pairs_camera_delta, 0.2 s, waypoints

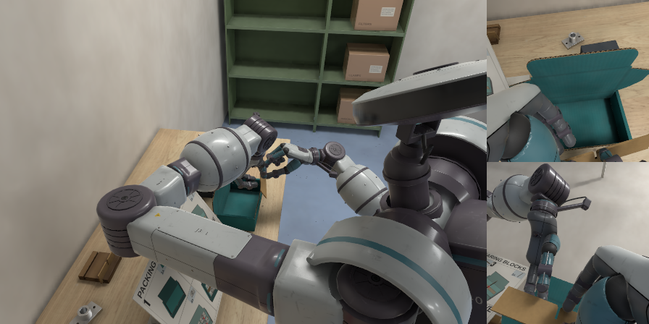R 85 31 1322, -83 55 11, -52 -68 -51, 8, tips 21 37 153, 24 76 155, 9 55 81. L 48 52 1265, 49 43 76, 85 -45 -29, 19, tips 21 -38 153, 29 -78 154, 6 -77 155. Base. Camera 1018, -1 -79 -61

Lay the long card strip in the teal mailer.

R: position x=+0 y=+0 z=-1 grip=-8 thumb thumb_x=+1 thumb_y=+7 thumb_z=-2 index index_x=+1 index_y=-7 index_z=-2 middle middle_x=+0 middle_y=+0 middle_z=+0 | L: position x=+8 y=+6 z=+10 rotation rx=+0.2 ry=-0.1 rz=+0.0 grip=-7 thumb thumb_x=+0 thumb_y=-3 thumb_z=+0 index index_x=+0 index_y=+5 index_z=+0 middle middle_x=+0 middle_y=+5 middle_z=+0 | base forward=+0 left=+0 turn_left=+0.0
